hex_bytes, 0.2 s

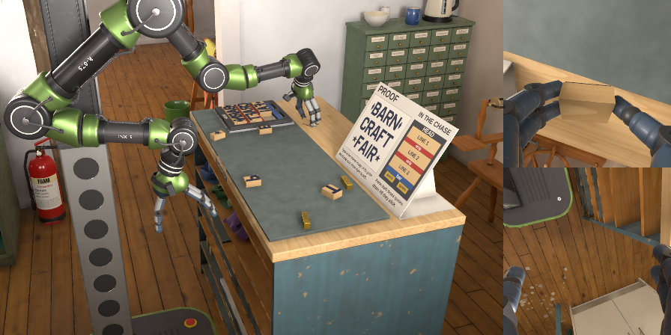R -176 780 1203, 27 96 5, 95 -27 17, 126, tips 0 -75 146, 12 74 147, -12 74 147. L 206 786 1865, 24 97 -8, -45 19 88, 45, tips 0 31 145, 12 -31 147, -12 -31 146. Base. Camera 876, 0 47 89, 100 1 0

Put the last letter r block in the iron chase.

8008008008008008000008008008008008008008008008008797CE7F47E070848FC3A800800800800800800800800800800800800
